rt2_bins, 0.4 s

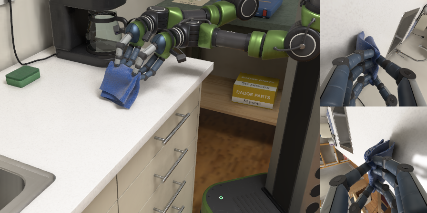R 621 -13 102, 61 51 -60, -40 -46 -79, 0, tips 0 -12 144, 12 6 145, -12 5 146. L 581 40 93, 78 29 -56, 40 46 79, 1, tips 0 11 146, 12 -7 145, -12 -6 147. Camera 882 1086 596, -29 -82 -49, -94 33 2

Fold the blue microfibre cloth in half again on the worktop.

0 120 126 132 74 117 128 255 128 128 128 128 128 128 128 128 128 122 121 119 74 117 128 255 128 128 128 128 128 128 128 128 128
